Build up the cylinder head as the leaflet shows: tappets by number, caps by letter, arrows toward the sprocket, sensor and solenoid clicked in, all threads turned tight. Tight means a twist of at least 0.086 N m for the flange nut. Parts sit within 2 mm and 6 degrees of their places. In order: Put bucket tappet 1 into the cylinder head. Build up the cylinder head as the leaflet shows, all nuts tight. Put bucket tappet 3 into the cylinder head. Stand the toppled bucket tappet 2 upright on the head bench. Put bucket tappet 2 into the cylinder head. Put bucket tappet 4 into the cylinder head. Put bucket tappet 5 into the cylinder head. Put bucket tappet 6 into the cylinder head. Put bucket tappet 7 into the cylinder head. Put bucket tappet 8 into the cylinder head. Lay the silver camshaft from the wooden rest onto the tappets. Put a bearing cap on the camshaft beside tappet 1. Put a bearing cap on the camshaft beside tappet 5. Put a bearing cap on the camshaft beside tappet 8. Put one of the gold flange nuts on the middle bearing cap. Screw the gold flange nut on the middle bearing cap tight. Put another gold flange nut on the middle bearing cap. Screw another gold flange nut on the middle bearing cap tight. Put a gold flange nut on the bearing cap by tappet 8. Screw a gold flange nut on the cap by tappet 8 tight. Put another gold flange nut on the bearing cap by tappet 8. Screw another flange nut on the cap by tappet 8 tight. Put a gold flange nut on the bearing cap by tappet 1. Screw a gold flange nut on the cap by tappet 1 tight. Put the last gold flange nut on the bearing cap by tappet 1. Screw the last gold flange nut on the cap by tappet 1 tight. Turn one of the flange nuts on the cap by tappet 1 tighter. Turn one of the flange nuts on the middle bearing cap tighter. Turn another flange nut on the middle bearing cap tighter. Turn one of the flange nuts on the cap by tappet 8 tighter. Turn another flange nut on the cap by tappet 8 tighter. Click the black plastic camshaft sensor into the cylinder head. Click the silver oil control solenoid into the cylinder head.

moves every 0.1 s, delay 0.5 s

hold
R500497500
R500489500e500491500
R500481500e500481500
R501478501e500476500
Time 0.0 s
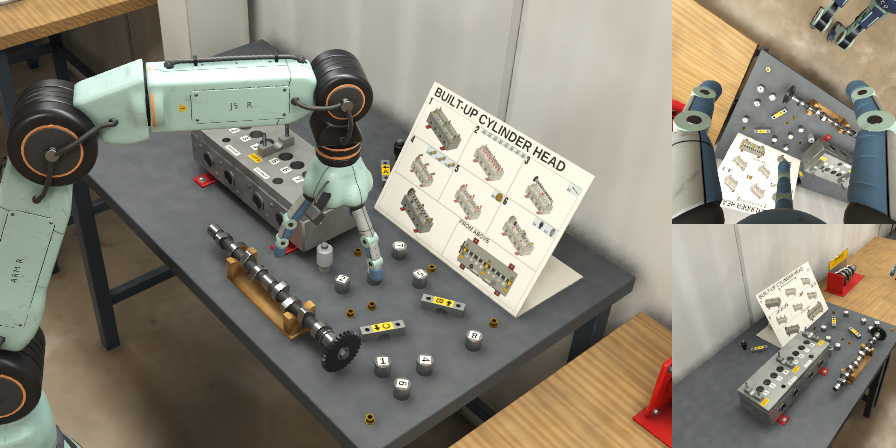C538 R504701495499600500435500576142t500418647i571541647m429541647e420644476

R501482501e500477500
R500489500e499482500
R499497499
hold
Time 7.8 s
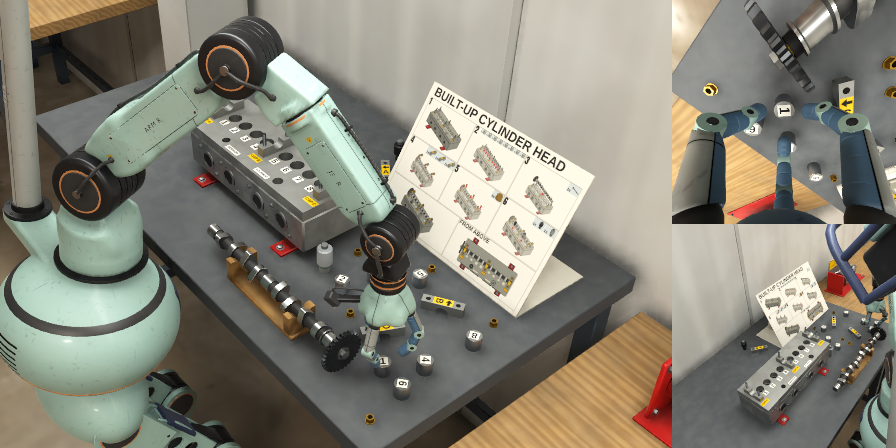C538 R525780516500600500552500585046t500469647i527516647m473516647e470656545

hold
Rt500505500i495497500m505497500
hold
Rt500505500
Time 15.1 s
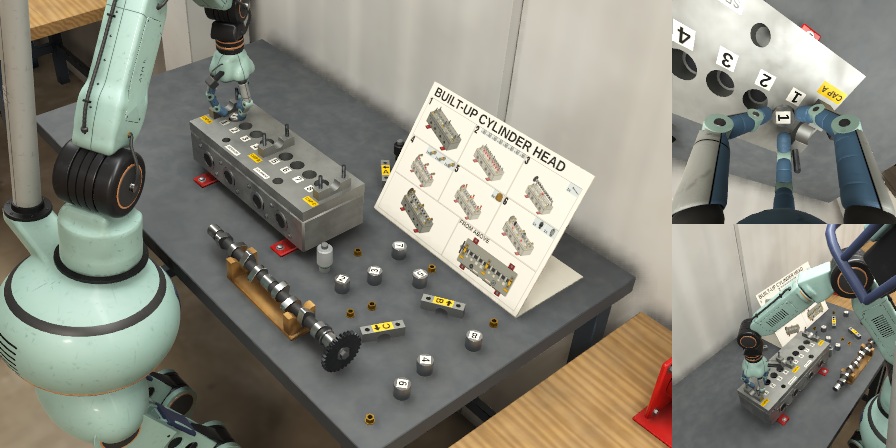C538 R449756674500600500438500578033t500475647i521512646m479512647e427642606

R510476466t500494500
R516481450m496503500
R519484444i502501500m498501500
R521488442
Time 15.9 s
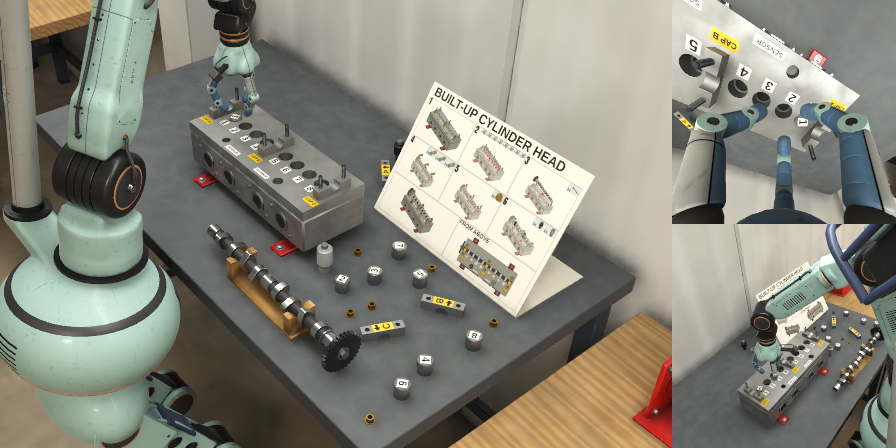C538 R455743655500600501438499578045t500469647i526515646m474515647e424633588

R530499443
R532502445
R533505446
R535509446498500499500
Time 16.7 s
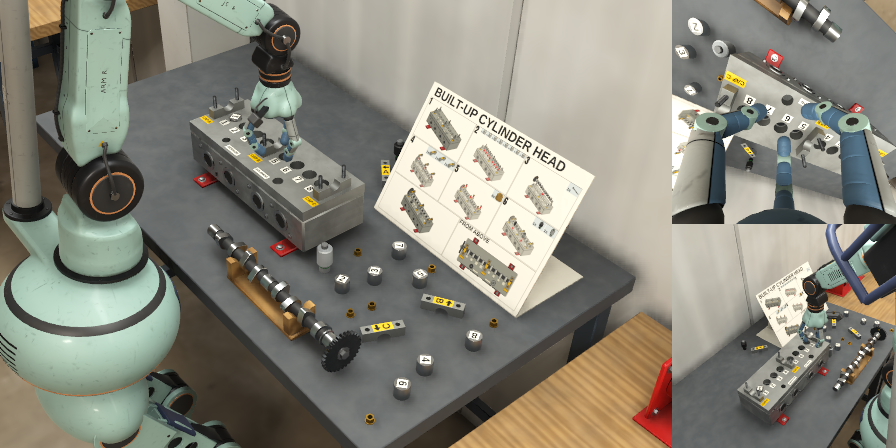C538 R480739606499600502438498578046t500469647i527515647m473515647e417628571

R531541462
R525547471
R518552480
R511548488
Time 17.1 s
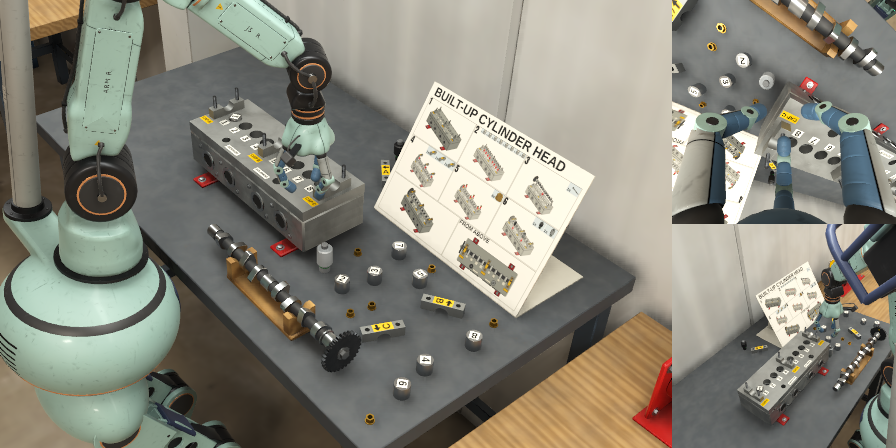C538 R495747584499600501438499578046t500469647i527515647m473515647e428630573

R505535495
R502523498
hold
hold
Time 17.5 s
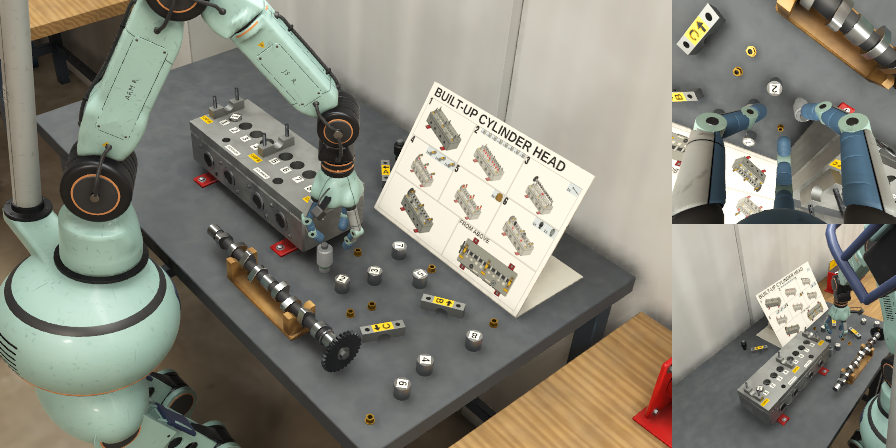C538 R506767571499600501438499578046t500469647i527515647m473515647e449639572

hold
R499510499
R498519498
R499519499
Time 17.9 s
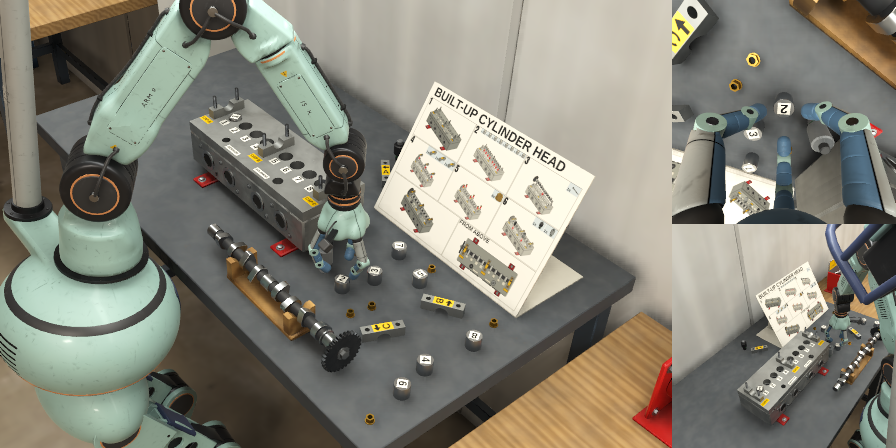C538 R508778570500600500438500578046t500469647i527515647m473515647e457644572

R500515499
R500508500
R500502500
hold
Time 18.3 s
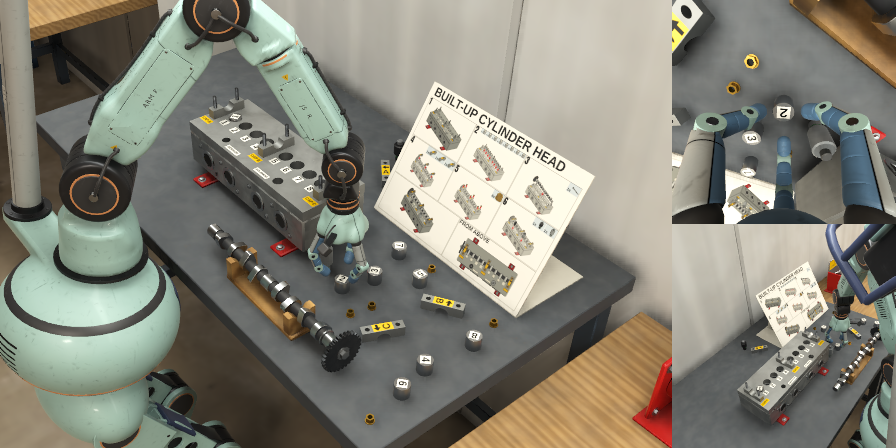C538 R507782569500600500438500578046t500469647i527515647m473515647e460646572

Rt500505500i496498500m505497500
hold
Rt500505500i496498500
Rt500505500i496498500m505497500
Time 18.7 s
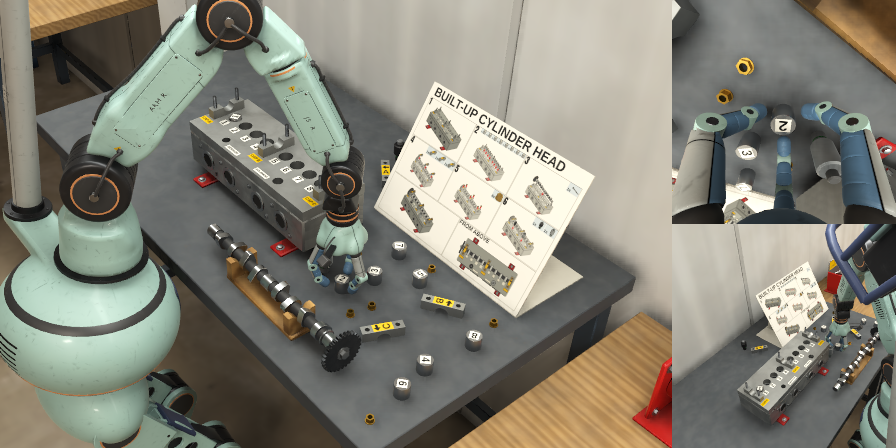C538 R507786569500600500438500578046t500469647i527515647m473515647e463648572

Rt500505500i496498500m505497500
Rt500505500i496498500m505497500
Rt500505500i496497500m505497500
Rt500500499i496497500m501500500
Rt500499500i496497500
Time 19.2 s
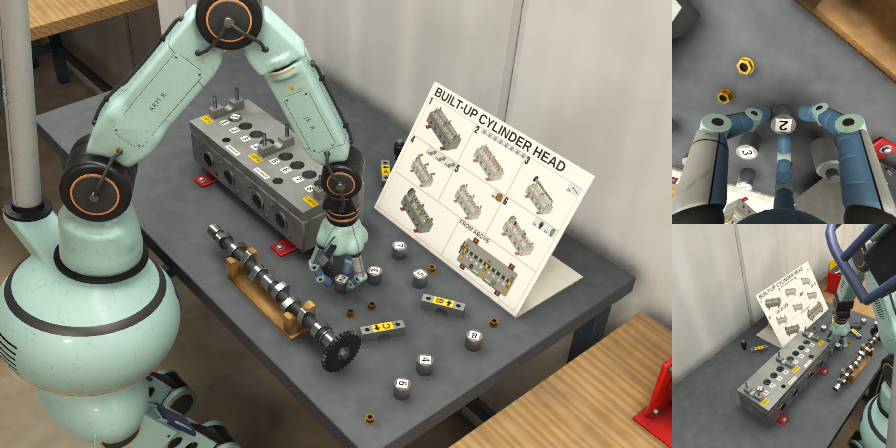C538 R507786569500600500438500578035t500475647i523513647m478512647e463648572

Rt500505498i496498498m506496497
Rt500511496i491495495m512492494
Rt500512496i490495494m514491493
Ri490494495
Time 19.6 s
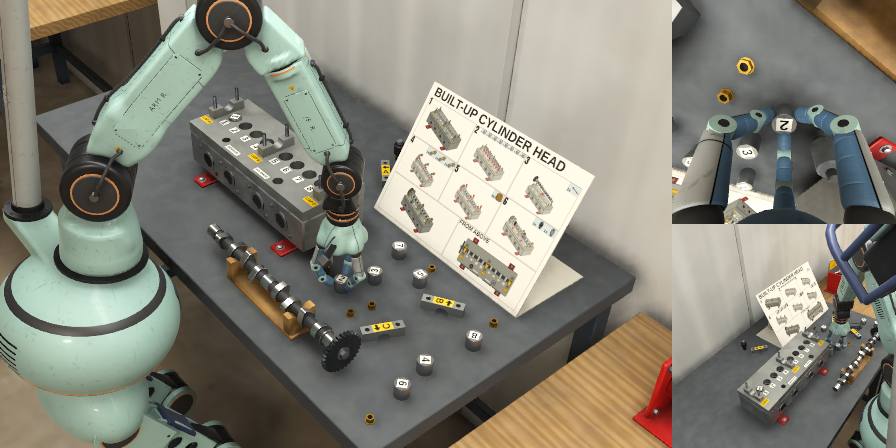C538 R507786569500600500438500578027t500478647i519511647m482511648e463648572

hold
hold
R500488500
R499475501
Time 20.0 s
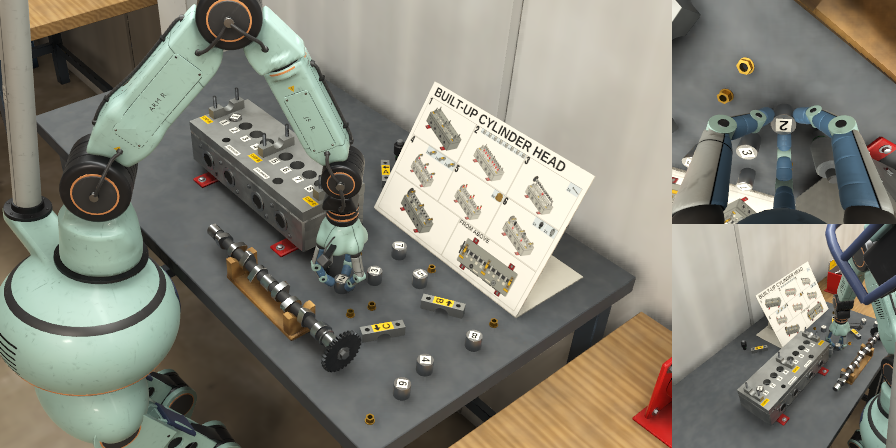C538 R507786569500600500438500578025t500480646i517510646m483511647e463648572

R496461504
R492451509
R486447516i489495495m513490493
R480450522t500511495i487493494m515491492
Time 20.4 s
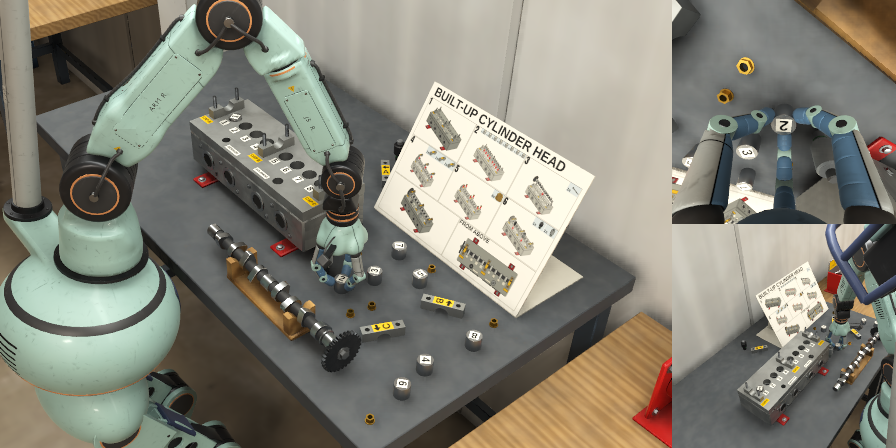C538 R507784569500600500438500578025t500480647i518510646m483511647e461647572

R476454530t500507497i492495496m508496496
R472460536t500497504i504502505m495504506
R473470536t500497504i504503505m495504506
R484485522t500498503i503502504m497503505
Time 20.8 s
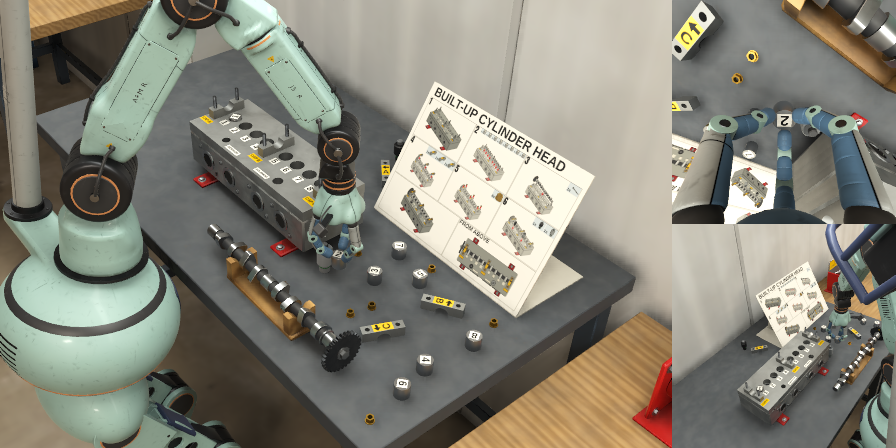C538 R504764573501600500438500579007t500487644i511506643m492504642e445637572

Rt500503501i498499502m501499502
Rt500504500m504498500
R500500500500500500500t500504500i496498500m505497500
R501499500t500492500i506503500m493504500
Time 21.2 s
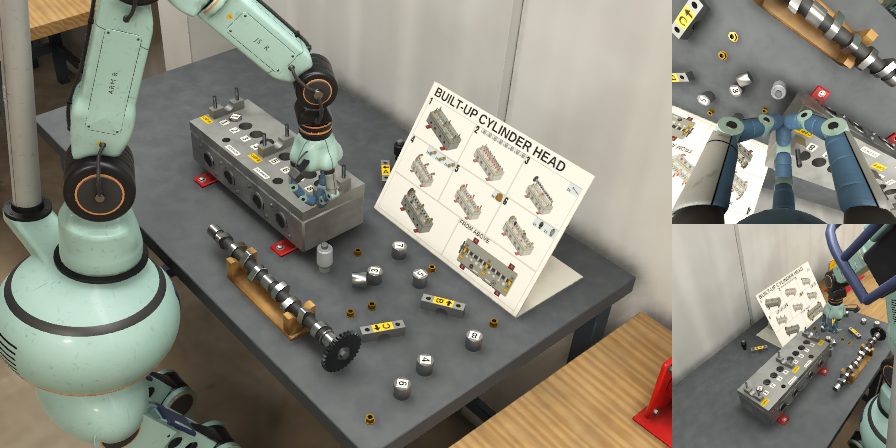C538 R493746587501600499438501579006t500488646i510506645m492505645e425630573

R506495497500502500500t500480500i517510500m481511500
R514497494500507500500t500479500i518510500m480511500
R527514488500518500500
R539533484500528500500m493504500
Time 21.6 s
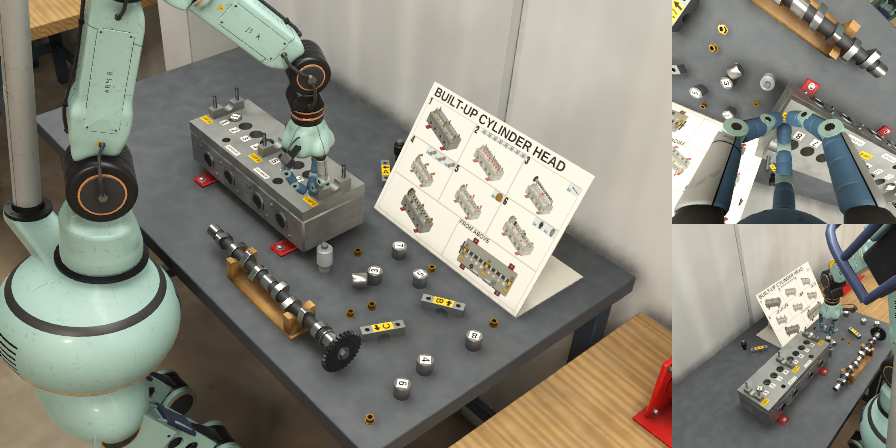C538 R492745589500600500438501579002t500491646i509505647m493504647e424629572

R544543482501534500500
R542545482501535500500
R539546482500532500500
R534544485500524499500
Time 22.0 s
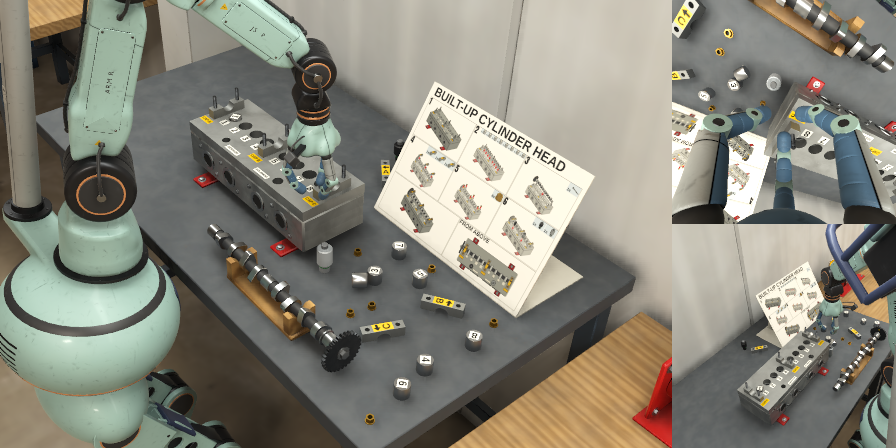C538 R498747586501600499449501586041t500471647i524514647m476514647e430631573

R524536490500514499500
R514526494500506499500
R506512497
hold
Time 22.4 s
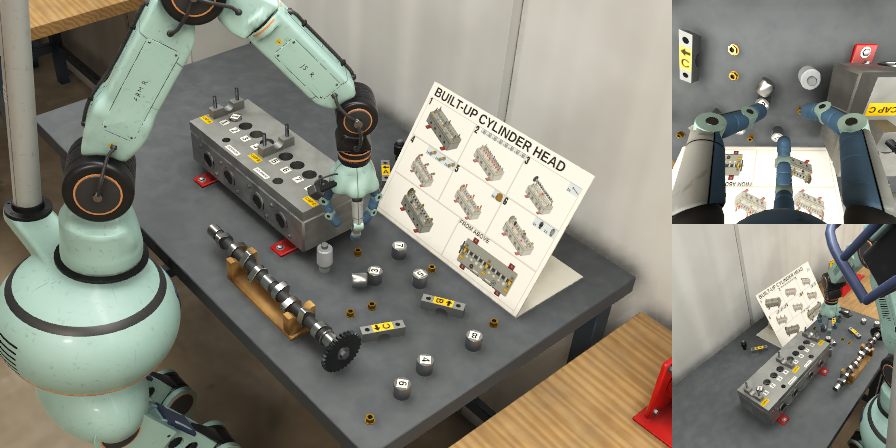C538 R516766578499600500497500600046t500469647i527515647m473515647e455643574

R500500500
hold
R500503501
R500511501
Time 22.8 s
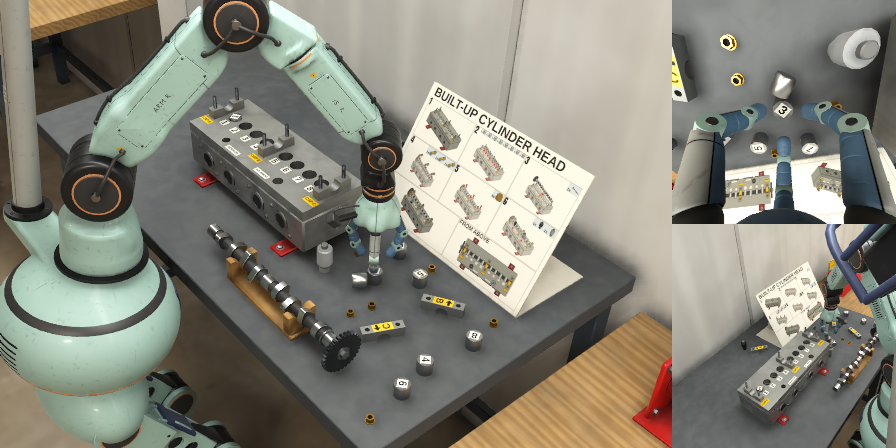C538 R523778575499600500510500599046t500469647i527515647m473515647e465650573

R500518500
R500518500
R500514500
R500508500
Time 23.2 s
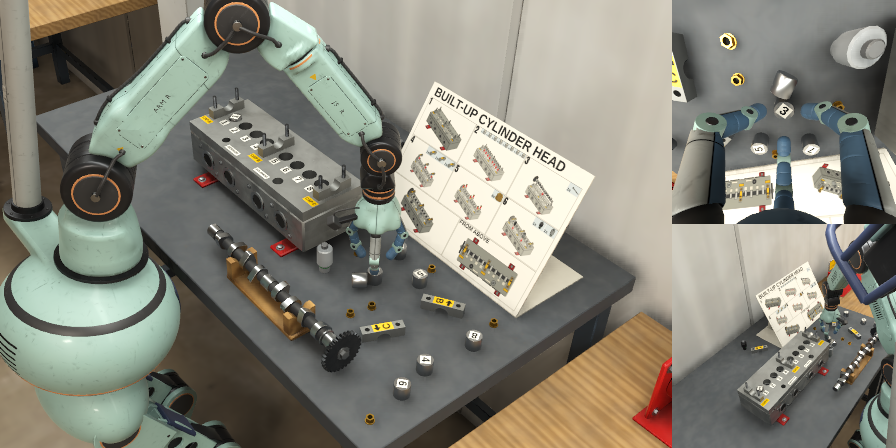C538 R524778575500600500510500600046t500469647i527515647m473515647e465651574

hold
hold
Rt500505500i495497500m505497500
hold
